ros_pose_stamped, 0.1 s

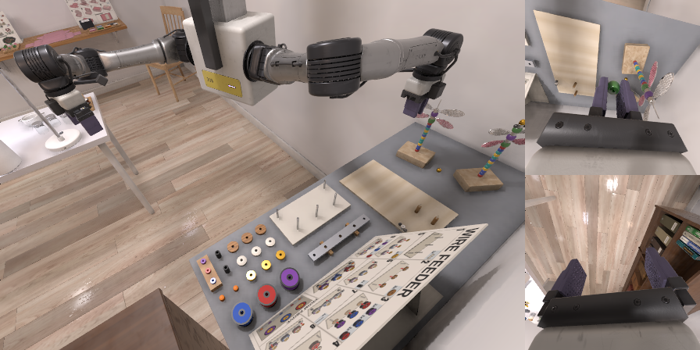R 559 -81 1087, 0 0 -100, 0 100 0, 94. L -56 661 1019, 0 1 -100, -95 32 0, 17. Base. Camera 693 727 1450, -50 -48 -72, -61 79 -10
right_pose: {position: {x: 0.5594, y: -0.0814, z: 1.0872}, orientation: {x: 0.000, y: 1.000, z: 0.000, w: 0.000}}
right_gripper: {position: 0.0940}
left_pose: {position: {x: -0.0555, y: 0.6605, z: 1.0185}, orientation: {x: -0.581, y: 0.814, z: 0.003, w: 0.001}}
left_gripper: {position: 0.0174}
base: {forward: 0.0000, left: 0.0000, turn_left: 0.000}

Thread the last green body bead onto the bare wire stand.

right_pose: {position: {x: 0.5592, y: -0.0813, z: 1.0871}, orientation: {x: 0.000, y: 1.000, z: 0.000, w: 0.000}}
left_pose: {position: {x: -0.0627, y: 0.6678, z: 1.0705}, orientation: {x: -0.581, y: 0.814, z: 0.001, w: 0.000}}
left_gripper: {position: 0.0145}
base: {forward: -0.0001, left: 0.0000, turn_left: 0.000}
